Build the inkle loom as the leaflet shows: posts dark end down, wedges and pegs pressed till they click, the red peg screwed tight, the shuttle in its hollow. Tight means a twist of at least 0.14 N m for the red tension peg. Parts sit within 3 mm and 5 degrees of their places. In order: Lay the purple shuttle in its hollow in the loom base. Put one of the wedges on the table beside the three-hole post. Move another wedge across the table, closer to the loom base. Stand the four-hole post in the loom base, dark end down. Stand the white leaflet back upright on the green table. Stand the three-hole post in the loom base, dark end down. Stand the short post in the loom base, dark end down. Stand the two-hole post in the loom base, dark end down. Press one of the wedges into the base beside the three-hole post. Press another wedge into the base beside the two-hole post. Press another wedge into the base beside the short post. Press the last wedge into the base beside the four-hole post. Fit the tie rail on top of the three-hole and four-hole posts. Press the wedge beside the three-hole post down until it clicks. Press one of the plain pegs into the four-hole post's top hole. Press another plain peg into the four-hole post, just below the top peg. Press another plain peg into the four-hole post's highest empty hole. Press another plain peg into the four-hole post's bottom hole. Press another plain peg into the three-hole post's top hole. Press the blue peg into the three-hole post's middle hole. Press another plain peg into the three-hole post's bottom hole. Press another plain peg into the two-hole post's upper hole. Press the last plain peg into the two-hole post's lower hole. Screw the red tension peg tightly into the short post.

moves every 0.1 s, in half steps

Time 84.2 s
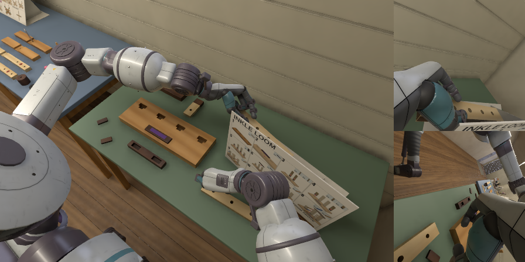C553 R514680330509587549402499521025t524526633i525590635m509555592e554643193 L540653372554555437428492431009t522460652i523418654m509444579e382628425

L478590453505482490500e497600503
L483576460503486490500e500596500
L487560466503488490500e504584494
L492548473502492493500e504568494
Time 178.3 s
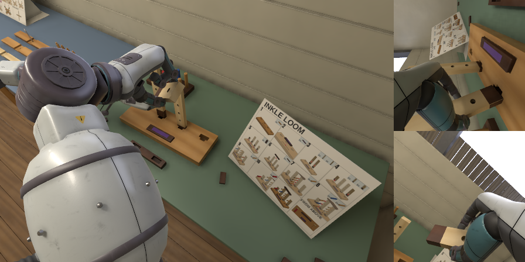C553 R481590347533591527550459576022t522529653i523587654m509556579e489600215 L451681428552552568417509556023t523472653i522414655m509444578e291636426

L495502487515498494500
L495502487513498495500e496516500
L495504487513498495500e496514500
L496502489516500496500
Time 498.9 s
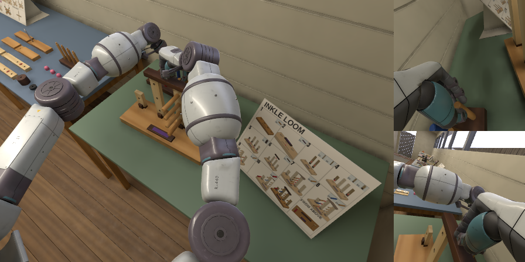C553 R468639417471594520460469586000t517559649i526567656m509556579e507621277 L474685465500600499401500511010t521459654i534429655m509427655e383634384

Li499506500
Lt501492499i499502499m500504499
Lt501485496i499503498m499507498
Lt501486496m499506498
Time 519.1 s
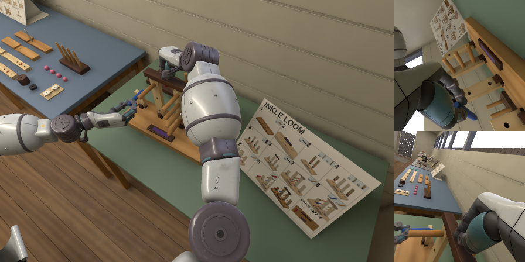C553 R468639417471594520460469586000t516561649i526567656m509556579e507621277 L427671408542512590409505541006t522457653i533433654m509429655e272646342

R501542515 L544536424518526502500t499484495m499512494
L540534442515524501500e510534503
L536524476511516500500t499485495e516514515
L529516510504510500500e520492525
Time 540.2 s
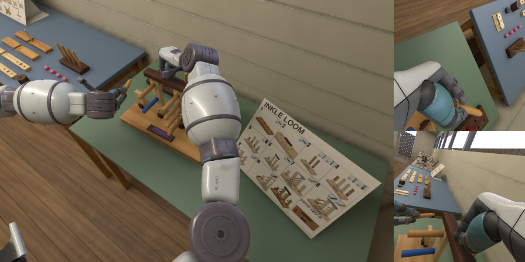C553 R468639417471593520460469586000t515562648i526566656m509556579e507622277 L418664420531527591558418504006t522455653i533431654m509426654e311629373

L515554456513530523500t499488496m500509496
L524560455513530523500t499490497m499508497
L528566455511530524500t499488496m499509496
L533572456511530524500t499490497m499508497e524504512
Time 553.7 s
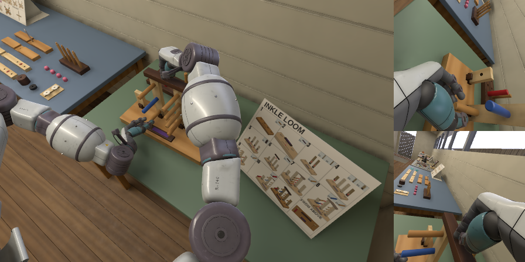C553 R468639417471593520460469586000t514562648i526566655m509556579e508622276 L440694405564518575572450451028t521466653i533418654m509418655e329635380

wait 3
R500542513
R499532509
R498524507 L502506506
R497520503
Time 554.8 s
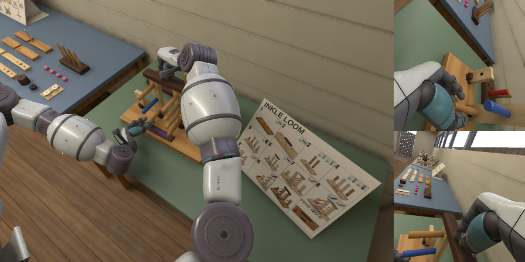C553 R467639416471594519459470586000t513561648i526563655m508556579e509621276 L440695405564518575572450451028t521466653i533418655m509418655e329635380

hold
R499510503
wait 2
R498510501
Re502490495
R497510499
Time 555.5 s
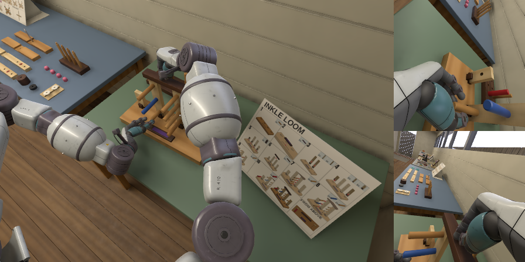C553 R467639416471594519459470586000t513561648i526563655m508556579e509620275 L440695405564518575572450451028t521466653i533418655m509418655e329635380

Re502486495
R498508501
hold
R498506501
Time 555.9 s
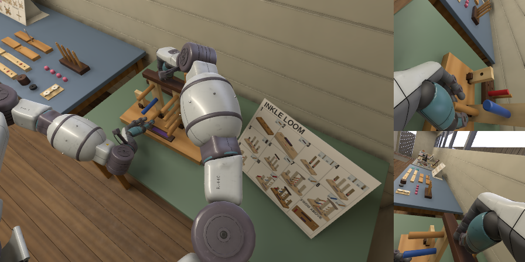C553 R467639415471594519459470586000t513561648i526563655m508556579e509617274 L440695405564518575572450451028t521466653i533418655m509418655e329634380

R498502501
R498500501
R498496501e497484499
R498492501e497478497
R500488500e497478497
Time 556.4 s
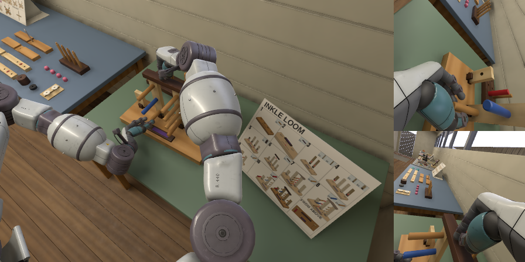C553 R467638415471594519459470586000t513560649i526562655m508556579e509615274 L440695405564518575572450451028t521466653i533418655m509418655e329634380

R500494500
hold
hold
R500500500
hold
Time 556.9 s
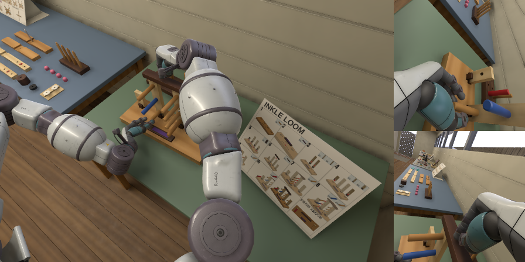C553 R467637415471594519459470586000t513560649i526562655m508556579e508614274 L440695405564518575572450451028t521466653i533418655m509418655e329635380

R502490499 L495500491
R505474496499498498500 L485498478
R518462480498494490500 L468490478
R537466461495488481500 L449476494
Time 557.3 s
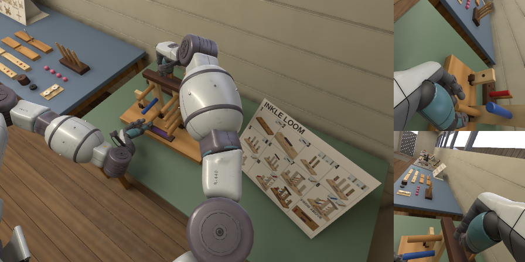C553 R468633414473595518457472586000t513560649i526562655m508556579e508611274 L437694402564519575572450451028t521466653i533418655m509418655e326635379

R554476444492482473500e512458474 L436464522
R562486436491478471500 L434456552
R568492432490478467500 L436458573
R575502431488480468500e520472469 L437464581
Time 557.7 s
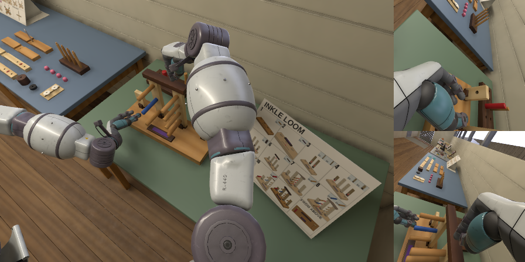C553 R480630402490599511442486580000t513560649i526562655m508556579e512604268 L424686411564519575572450452028t521466653i533418655m509418655e306636370

R581514436487486471500e523476466 L438480574
R585532447487496477500e526486467 L441500560
R582554467489510487500e528504472 L454514543
R570574493492524501500e526522479 L466520528
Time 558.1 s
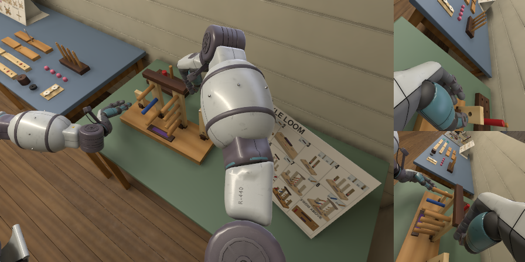C553 R497635391506600503439501579000t513560649i526562655m508556579e518602261 L413685423564519575572450452028t521466653i533418655m509418655e292640361

R551582511495530508500 L479514518
R537578514497528510500
R521560509498518507500
R510548503
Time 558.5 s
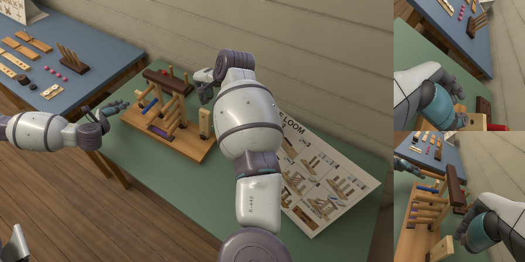C553 R505650393500600500453500589000t513560649i526562655m508556579e521609260 L411687426564518575571450451028t521466653i533418655m509418655e290640359

R501530502
hold
R498504501
hold
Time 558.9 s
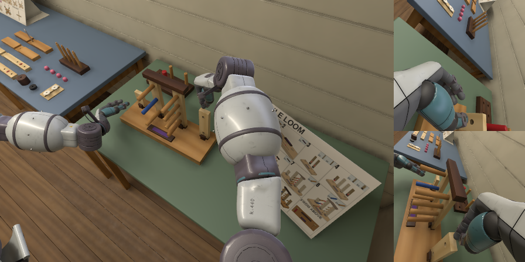C553 R505654393500600500454500589000t513560649i526562655m508556579e522611260 L411687425564518575572450451028t521466653i533418655m509418655e290640359

hold
hold
hold
L499500498
L499496496
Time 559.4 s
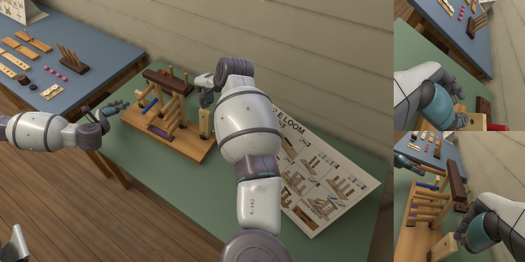C553 R505654393500600500454500589000t513560649i526562655m508556579e522611260 L410687425564518575572450451028t521466653i533418655m509418655e290640359

L498494494
hold
hold
hold
Rt511516494i504475489
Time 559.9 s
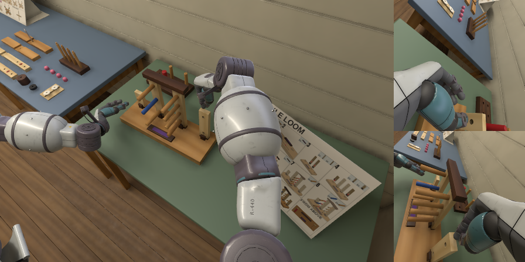C553 R505654393500600500454500589000t513560649i526562654m508556579e522611260 L410686425564518575572450451028t521466653i533418655m509418655e290640359

Rt510506498i502487494m500499503
Rt507490502i498505500m500499505
Rt506482504i498513501m500499512
Ri497513501m500499511
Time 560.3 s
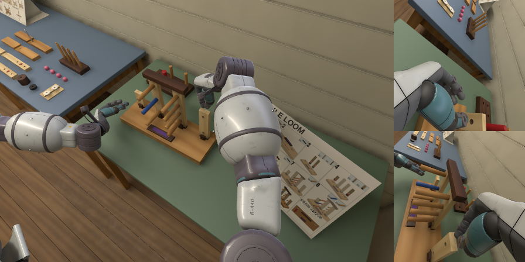C553 R505654393500600500454500589000t517549651i525569655m509554587e522611260 L410686425564518575572450451028t521466653i533418655m509418655e290640359

Rt506486504i498509501m500500509
Rt503495501
hold
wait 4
Rt500502500i500496499
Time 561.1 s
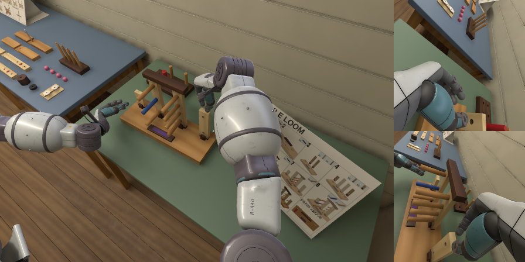C553 R505654393500600500454500589003t521541653i524575655m508554593e522611260 L410686425564518575572450451028t521466653i533418655m509418655e290640359

Rt500505500i501493499
Ri501494500
Rt500504500i500496500
Rt500504500i500496500
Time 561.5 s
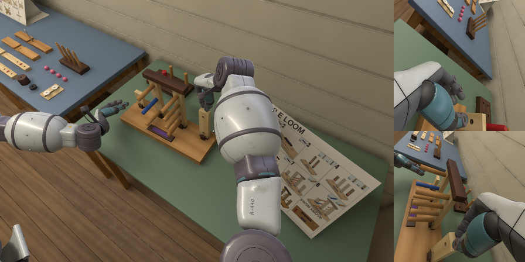C553 R505654393500600500454500589000t521546653i524569655m508554593e522611260 L410686425564518575572450451028t521466653i533418655m509418655e290640359

Rt500504500i500496500
Rt500504500
Rt500501500
Rt501508498i502490497m500500498
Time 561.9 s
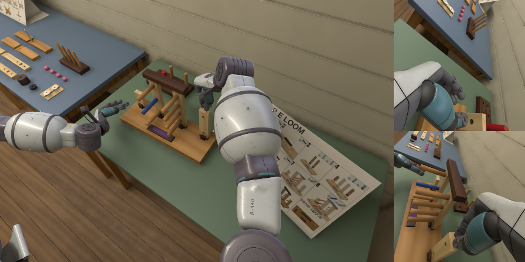C553 R505654393500600500454500589000t521548653i525566656m508554593e522611260 L410686425564518575572450451028t521466653i533418655m509418655e290640359

Rt502519493i504480492m500499496
Rt503527489i505473488
Rt503528488i504472487m500500496
Ri503473487m500500496
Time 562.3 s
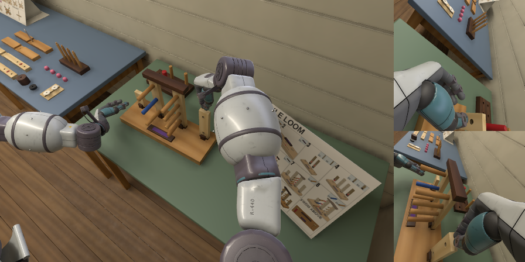C553 R505654393500600500454500589000t520551653i526563655m509554588e522611260 L410686425564518575572450451028t521466653i533418655m509418655e290640359

R500502500m500500496
R501506502m500500496
R501508502498502501500m500500496e496496506
R501510502m500500496
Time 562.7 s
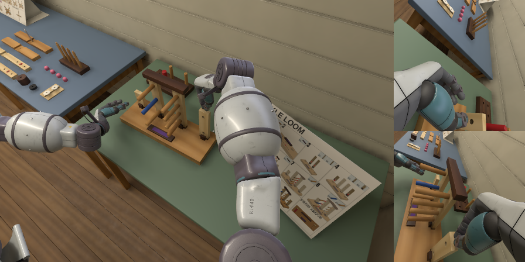C553 R505655393500600500454500589000t520551653i525563655m509554584e522611260 L410686425564518575572450451028t521466653i533418655m509418655e290641359

R500508500m500500496
R500510500m500501497
hold
Rm500502498
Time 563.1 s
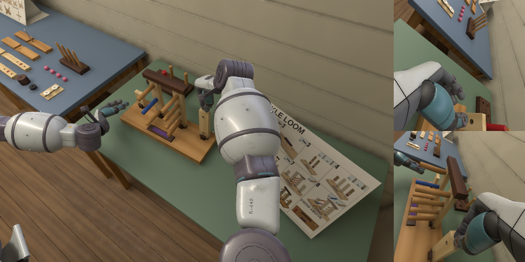C553 R505657393500600499455501589000t520551653i525563655m509556579e522612260 L410686425564518575572450451028t521466653i533418655m509418655e290641359

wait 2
R500502500
R500508500
R500514500
R500516500
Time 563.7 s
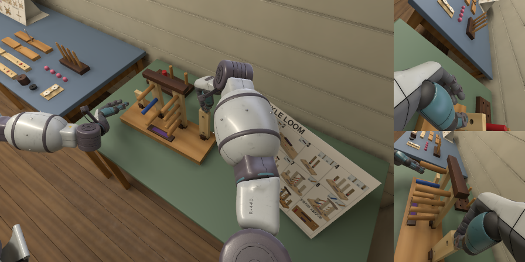C553 R505658393499600499455500589000t520551653i525563655m509556578e522612260 L410686425564518575572450451028t521466653i533418655m509418655e290641359

R500516500
R503522503
R504528505
R505532507
